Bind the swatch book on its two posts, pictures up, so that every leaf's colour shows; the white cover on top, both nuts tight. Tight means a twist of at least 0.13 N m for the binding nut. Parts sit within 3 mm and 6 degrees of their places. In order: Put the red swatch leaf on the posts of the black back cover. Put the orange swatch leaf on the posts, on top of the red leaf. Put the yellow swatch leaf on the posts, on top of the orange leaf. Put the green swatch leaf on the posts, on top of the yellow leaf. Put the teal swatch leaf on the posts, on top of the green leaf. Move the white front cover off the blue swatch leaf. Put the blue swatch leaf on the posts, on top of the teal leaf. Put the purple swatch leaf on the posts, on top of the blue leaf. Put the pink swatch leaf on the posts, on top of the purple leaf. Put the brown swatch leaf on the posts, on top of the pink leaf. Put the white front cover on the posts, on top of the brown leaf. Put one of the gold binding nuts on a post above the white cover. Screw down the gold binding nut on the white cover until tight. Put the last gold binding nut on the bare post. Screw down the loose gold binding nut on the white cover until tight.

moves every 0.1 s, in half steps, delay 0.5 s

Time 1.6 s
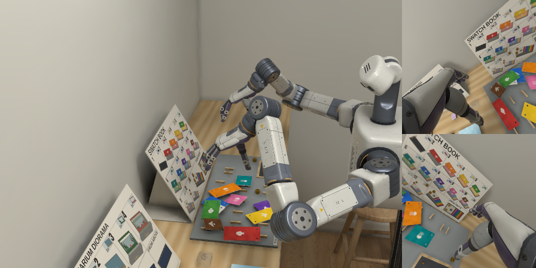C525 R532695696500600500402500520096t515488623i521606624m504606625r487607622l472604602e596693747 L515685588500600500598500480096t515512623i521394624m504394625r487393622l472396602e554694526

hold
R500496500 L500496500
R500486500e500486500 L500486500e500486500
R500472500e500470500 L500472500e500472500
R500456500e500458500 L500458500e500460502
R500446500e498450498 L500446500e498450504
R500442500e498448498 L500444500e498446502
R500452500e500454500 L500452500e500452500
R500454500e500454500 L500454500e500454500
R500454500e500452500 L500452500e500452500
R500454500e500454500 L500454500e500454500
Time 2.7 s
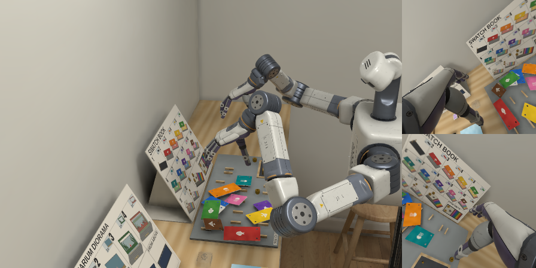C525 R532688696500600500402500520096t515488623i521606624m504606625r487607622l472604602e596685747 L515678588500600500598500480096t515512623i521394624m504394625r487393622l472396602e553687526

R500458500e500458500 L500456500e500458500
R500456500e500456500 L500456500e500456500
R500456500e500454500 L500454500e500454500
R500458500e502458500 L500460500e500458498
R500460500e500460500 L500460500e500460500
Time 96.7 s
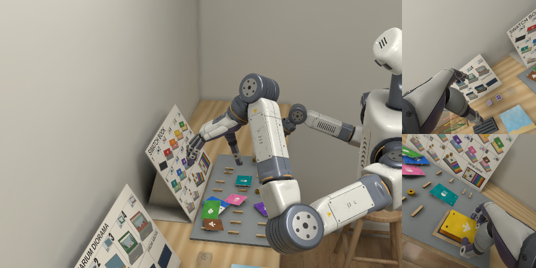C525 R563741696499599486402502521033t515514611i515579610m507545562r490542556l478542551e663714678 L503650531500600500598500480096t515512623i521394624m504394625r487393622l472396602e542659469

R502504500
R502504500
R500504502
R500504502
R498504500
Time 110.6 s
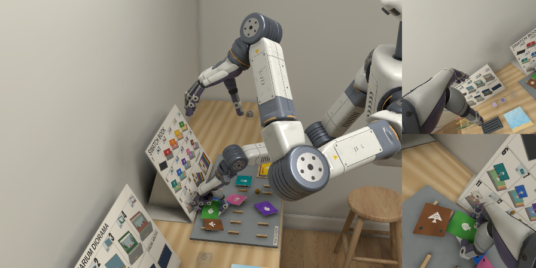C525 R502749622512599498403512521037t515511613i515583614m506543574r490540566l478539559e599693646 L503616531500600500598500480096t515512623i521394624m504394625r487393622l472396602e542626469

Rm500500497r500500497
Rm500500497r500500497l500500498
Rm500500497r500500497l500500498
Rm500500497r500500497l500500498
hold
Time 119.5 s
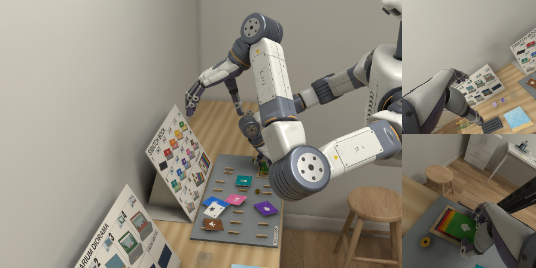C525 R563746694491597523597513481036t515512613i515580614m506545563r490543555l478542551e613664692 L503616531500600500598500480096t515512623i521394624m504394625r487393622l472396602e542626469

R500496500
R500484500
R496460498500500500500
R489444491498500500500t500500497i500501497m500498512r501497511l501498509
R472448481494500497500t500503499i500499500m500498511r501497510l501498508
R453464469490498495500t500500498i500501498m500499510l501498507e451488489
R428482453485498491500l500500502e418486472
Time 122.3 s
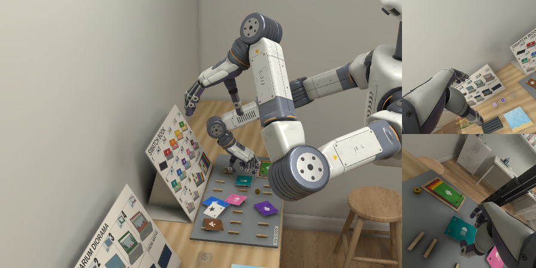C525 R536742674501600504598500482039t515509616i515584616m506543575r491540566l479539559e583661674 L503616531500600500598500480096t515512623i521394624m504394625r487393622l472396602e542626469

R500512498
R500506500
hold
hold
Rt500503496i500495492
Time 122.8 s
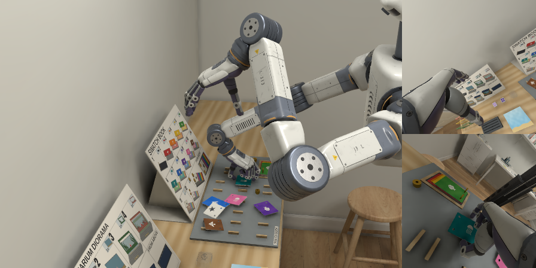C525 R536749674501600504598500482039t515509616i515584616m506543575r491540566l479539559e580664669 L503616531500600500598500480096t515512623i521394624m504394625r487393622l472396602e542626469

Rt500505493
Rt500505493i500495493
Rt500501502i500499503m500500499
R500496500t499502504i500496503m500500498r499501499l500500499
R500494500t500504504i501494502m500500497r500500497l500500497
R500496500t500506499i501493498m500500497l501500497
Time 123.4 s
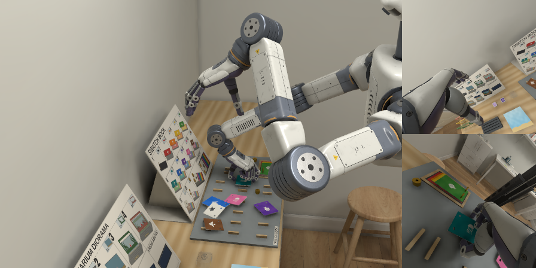C525 R536750674500600504598500482036t515511613i515581612m506543575r491540566l479539559e580664669 L503616531500600500598500480096t515512623i521394624m504394625r487393622l472396602e542626469

R500492500t501507497i501493497m500500497r500500497
R500486500t500504498i500495498m500500497r500500497l501501498
R500478500t500506499m500500497l500500498
R500472498t500507499i501495499m500500497r500500497l500500498
R500468500m500500497l500500498
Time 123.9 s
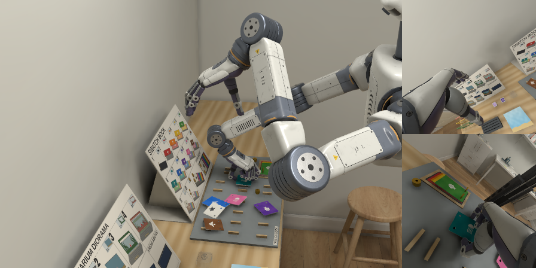C525 R536749674501600504598500482032t515514613i516579612m506543572r490540564l479539558e581664669 L503616531500600500598500480096t515512623i521394624m504394625r487393622l472396602e542626469

R500466500m500500497r500501497l500501498
R498476500
Rm500501497l500501498
Rr499501499
R500500498
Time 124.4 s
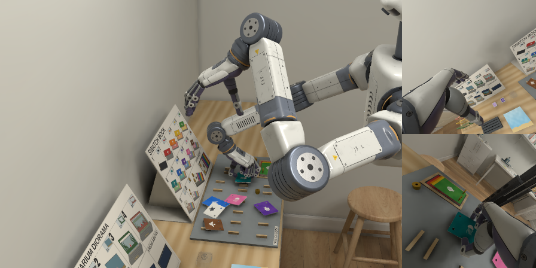C525 R536744674501600504598500482032t515514612i516578611m506543568r490540560l479540554e583662673 L503616531500600500598500480096t515512623i521394624m504394625r487393622l472396602e542626469

hold
Rm500501499r500501499l500501499
R502494500
R502484500500504500500
R504476502500516502500
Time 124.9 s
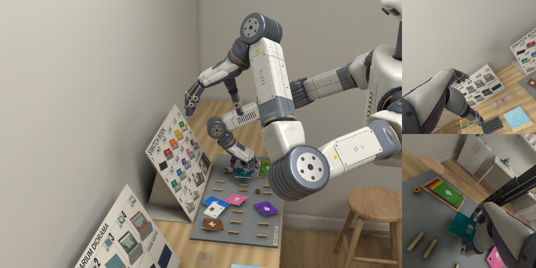C525 R536740674501600504598500482032t516514612i516578611m506544563r490541557l478541552e583661675 L503616531500600500598500480096t515512623i521394624m504394625r487393622l472396602e542626469

R509474509498536502500
R519480516498556502500e533494535
R522492518496574502500e545498538
R524498520496584502500
R526502521496588502500
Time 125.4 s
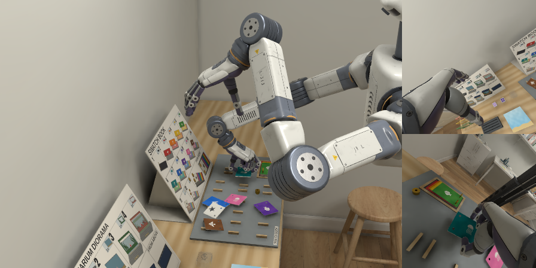C525 R536738674501600504598500481032t516514612i516578611m506545562r490542556l478542551e584660677 L503616531500600500598500480096t515512623i521394624m504394625r487393622l472396602e542626469

R526500519496586502500
R526500519496588502500
R526500521496588502500
R526500521496588502500e594490543
R524500520496588500500e599482539
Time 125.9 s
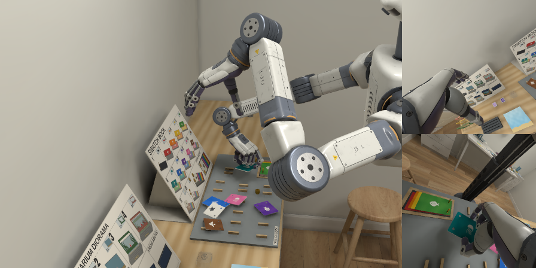C525 R541735678501600501573501432032t516514612i516578611m506545562r490542556l478542551e596661686 L503616531500600500598500480096t515512623i521394624m504394625r487393622l472396602e542626469

R524500520496588500500e597476537
R526502519496588500500
R526500519496588500500
R527500517496586498500
R527500517496586498500
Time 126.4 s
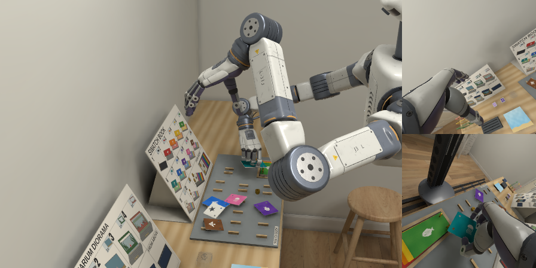C525 R547735682500600499507499400032t516514612i516578611m506545562r490542556l478542551e618660696 L503616531500600500598500480096t515512623i521394624m504394625r487393622l472396602e542626469

R525500516496582498500
R523498516496574498500
R519500514498562498500
R515500509498550498500
R511500507498542498500
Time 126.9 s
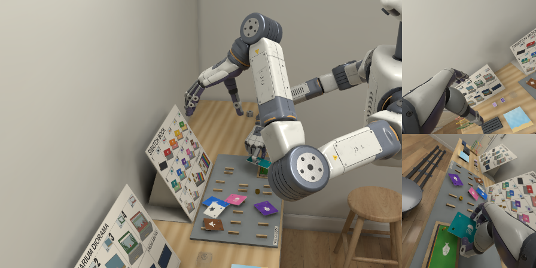C525 R553735686500600496437497422032t516514612i516578611m506545562r490542556l478542551e639651703 L503616531500600500598500480096t515512623i521394624m504394625r487393622l472396602e542626469

R511500507498534498500
R509500507498530498500
R508500505498526498500
R506500505500524498500
R506500505500524498500
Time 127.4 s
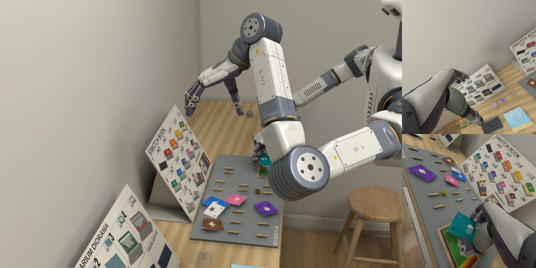C525 R558735690499600494406497467033t516514612i516578611m506545562r490542556l478542551e647640706 L503616531500600500598500480096t515512623i521394624m504394625r487393622l472396602e542626469

R508502505498524498500
R508500505498524498500
R510504505498524498500
R508506505498526498500
R506512505498524498500
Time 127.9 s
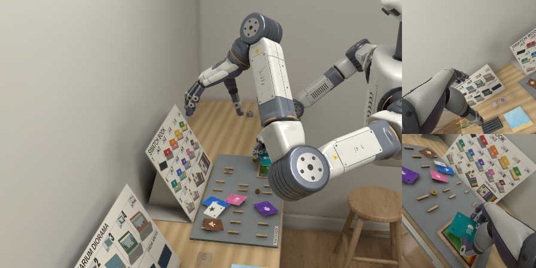C525 R560735691500600493401499490033t516514612i516578611m506545562r490542556l478542551e648636707 L503616531500600500598500480096t515512623i521394624m504394625r487393622l472396602e542626469

R504514504500520500500
R502514504500512500500
R500512502500506500500
R500508502
hold
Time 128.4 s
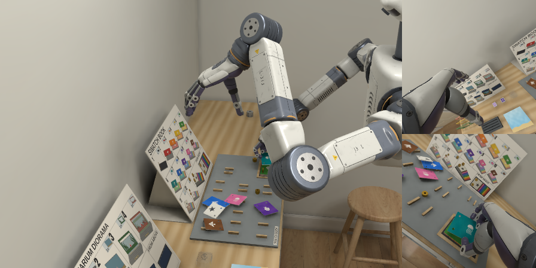C525 R562736692500600491401501510033t516514612i516578611m506545562r490542556l478542551e650637706 L503616531500600500598500480096t515512623i521394624m504394625r487393622l472396602e542626469

hold
hold
R500506500
R500510500
R500512500502502500500e496504500
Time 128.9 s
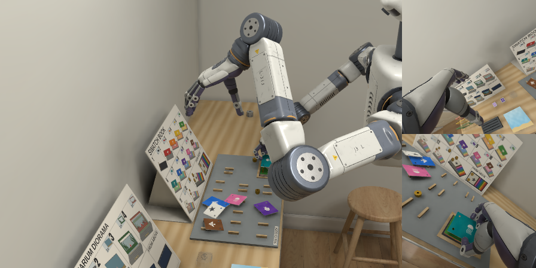C525 R562739693499600491402501518033t516514612i516578611m506545562r490542556l478542551e651640705 L503616531500600500598500480096t515512623i521394624m504394625r487393622l472396602e542626469

R500508500e496504500
R498506500
R500506500
R500504500
R500504500
R498504500
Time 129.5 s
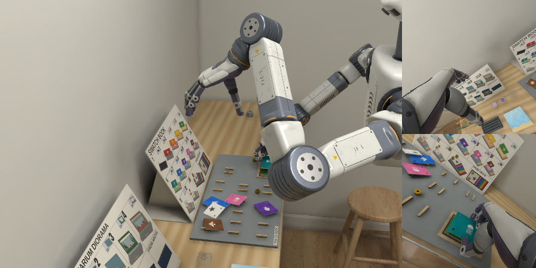C525 R562740693499600492402501519033t516514612i516578611m506545562r490542556l478542551e650641705 L503616531500600500598500480096t515512623i521394624m504394625r487393622l472396602e542626469

R498504500
hold
R502502500
R500504500
hold
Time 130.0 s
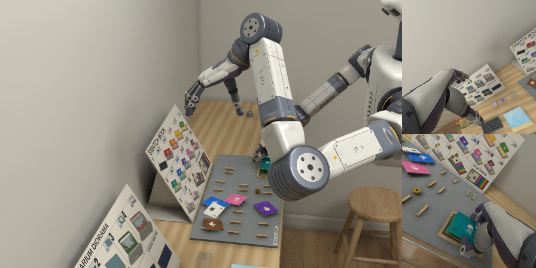C525 R562742693499600492402500519032t516514612i516578611m506545562r490542556l478542551e650642705 L503616531500600500598500480096t515512623i521394624m504394625r487393622l472396602e542626469

R500504500
hold
R500502500
hold
hold
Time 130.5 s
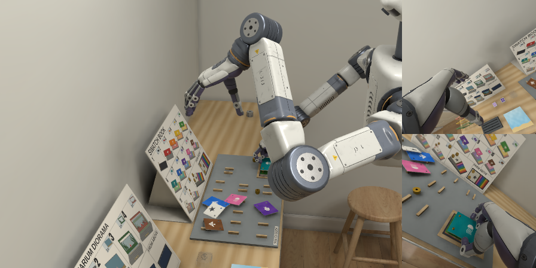C525 R562742693499600492402501519032t516514612i516578611m506545562r490542556l478542551e650643705 L503616531500600500598500480096t515512623i521394624m504394625r487393622l472396602e542626469

R500508500498500500500
R500514500
R500518500496500500500
R498518500
R498516500
R500512500t499505499i500495498r500501500
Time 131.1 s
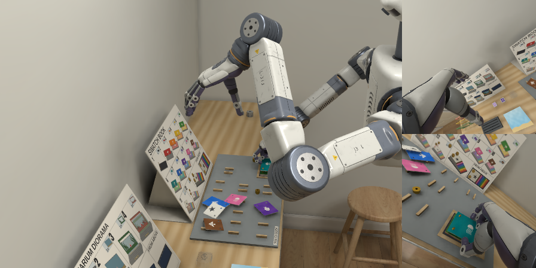C525 R562743693499600492402501519032t516514612i516578611m506545562r490542556l478542551e650644705 L503616531500600500598500480096t515512623i521394624m504394625r487393622l472396602e542626469

Rt500502500i500498500
Rt500499502i500501502r500499500
Rt500497505i500503506r500499500
Rt500495507i500503507
Rt499496505i500503505
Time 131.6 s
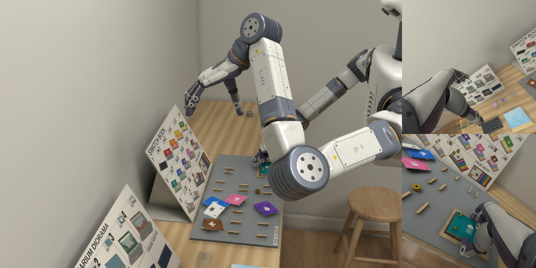C525 R562747693499599490402501519032t516514612i516578611m506545562r490542556l478542551e649647704 L503616531500600500598500480096t515512623i521394624m504394625r487393622l472396602e542626469

Rt498499503
Rt499500501
R500500500
R500490500
R500476498t500499496i499501498m500498512r500498510l501497509
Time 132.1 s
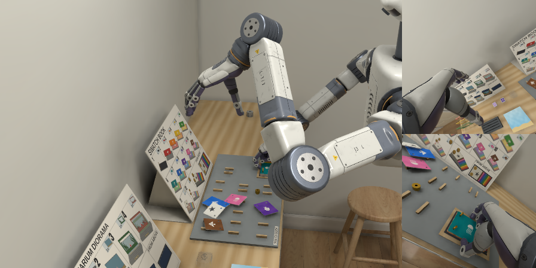C525 R562747693499600490402501519039t515510618i515582617m506545562r490542556l478542551e649647704 L503616531500600500598500480096t515512623i521394624m504394625r487393622l472396602e542626469

R496454496500498500500t501502499i500499500m500498511
R491442487500494498500t501506499i500495500m500499507r500500505l501499505
R473448467502486498500t500499498i500501499m500501503r500500502l500500502
R457468446502478496500r500500501
R437486424505468494500m500500502
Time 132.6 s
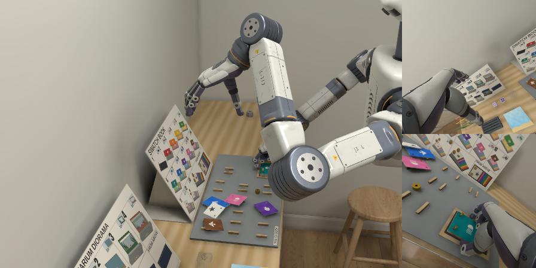C525 R562746692499599490402501519039t514510619i516583618m506545563r490542556l478542551e649645704 L503616531500600500598500480096t515512623i521394624m504394625r487393622l472396602e542626469

R424498409505460492500
R417502400505456490500
R413502395505456490500
R414500394503456490500
R416498394503456490500
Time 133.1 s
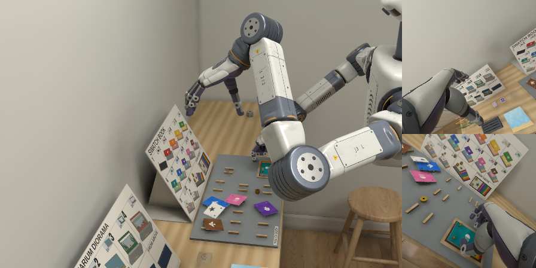C525 R556736685502600492400503508038t515510615i515583616m506544574r490540566l479539559e645644705 L503616531500600500598500480096t515512623i521394624m504394625r487393622l472396602e542626469

R417496396501456488500
R417498396501456488500
R417500398499456488500
R417502400499458488500
R424500411499464490500
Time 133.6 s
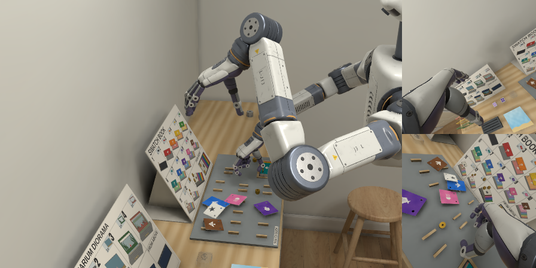C525 R536736660512599498405511472039t515509615i515584616m506544574r490540566l479539559e623661697 L503616531500600500598500480096t515512623i521394624m504394625r487393622l472396602e542626469

R433500421499468492500e403498423
R449504439499474492500
R462510454499480494500
R477518472498488496500
R485520485
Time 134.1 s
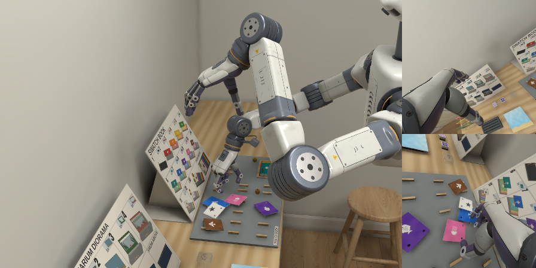C525 R516736635523597504423521440039t515509615i515584616m506544574r490540566l479539559e594668679 L503616531500600500598500480096t515512623i521394624m504394625r487393622l472396602e542626469

R493516493500498500500
R496512496
hold
hold
hold
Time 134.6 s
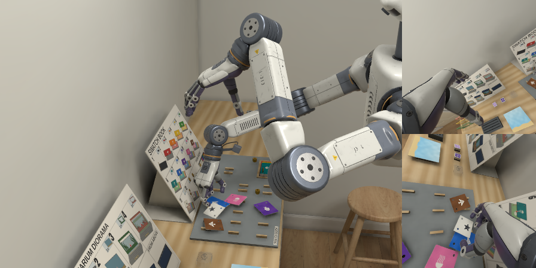C525 R506738623527596507436524427039t515509615i515584616m506544574r490540566l479539559e581668665 L503616531500600500598500480096t515512623i521394624m504394625r487393622l472396602e542626469

R498510498502500500500
R496522496502500498500
R496530496502500498500
R496532498502500498500
R500528500
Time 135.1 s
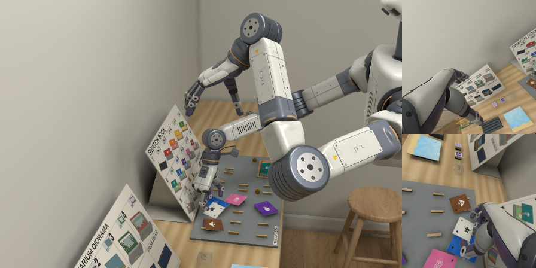C525 R505740622527596508437524426039t515509615i515584616m506544574r490540566l479539559e580669664 L503616531500600500598500480096t515512623i521394624m504394625r487393622l472396602e542626469

R504524500
R504518502
R506514503
R506514505
Rt500503497i500496494
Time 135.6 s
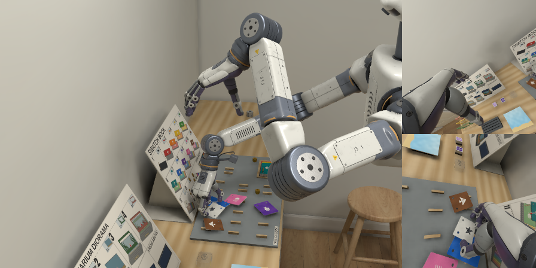C525 R505746622528595509437526427039t515509615i515584616m506544574r490540566l479539559e578670659 L503616531500600500598500480096t515512623i521394624m504394625r487393622l472396602e542626469

Rt501505493i501496493
Rt501505493i501495494
Rt501503498i500500501
Rt499501503i500496501m500500499r500500499
Rt499504504i500493501m500500497r500500497l500500497
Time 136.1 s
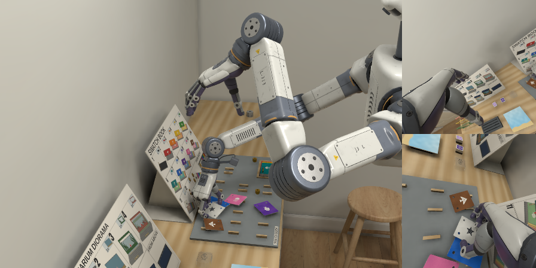C525 R505748622527596509437524427038t515510615i515583614m506544574r490540566l479539559e579671659 L504616531500600500598500480096t515512623i521394624m504394625r487393622l472396602e542626469

Rt500506502i501492499l501500497
R500500500t500507500m500500497r500500497
R500500500t500508498i501494498m500500497r500500497l501501498
R500498502t500504499i500497499m500500497l500500498
R500494502t500505498i500496498m500500497r500500497l500500498
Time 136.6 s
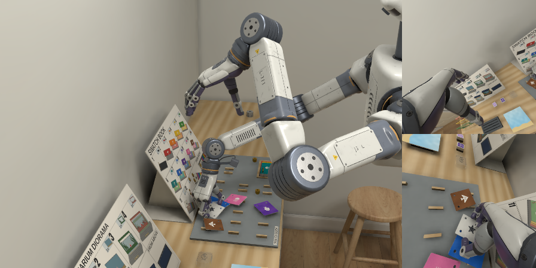C525 R506749622528596509437526427033t515513612i515579610m506544573r490540565l479539559e579671658 L503616531500600500598500480096t515512623i521394624m504394625r487393622l472396602e542626469

R500490500i501494498m500500497r500500497l500500498
R500484500t500506498m500500497l500501498
R500480500
R500474500m500500497r500501498l500501498
R500472500
